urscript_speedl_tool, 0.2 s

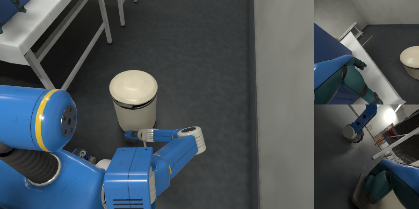R -138 1166 512, -18 96 23, -95 -23 22, 0, tips 21 44 80, 17 48 124, 6 44 74. L -460 415 593, 0 100 0, -24 0 -97, 96, tips 15 12 123, 21 -106 124, 4 -106 125. Base. Camera 1220, 2 84 55, 100 -3 0

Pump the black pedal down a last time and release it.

speedl(in_tool([-0.004, 0.006, -0.020, 0.00, 0.00, 0.00]), a=5) # right
rq_move(255) # right
set_thumb([0.000, 0.000, 0.000]) # right
set_index([0.000, 0.000, 0.000]) # right
set_middle([0.000, 0.000, 0.000]) # right
speedl(in_tool([0.000, 0.000, 0.000, 0.00, 0.00, 0.00]), a=5) # left
rq_move(0) # left
set_thumb([0.000, 0.000, 0.000]) # left
set_index([0.000, 0.000, 0.000]) # left
set_middle([0.000, 0.000, 0.000]) # left
set_base([0.000, 0.000, 0.00])
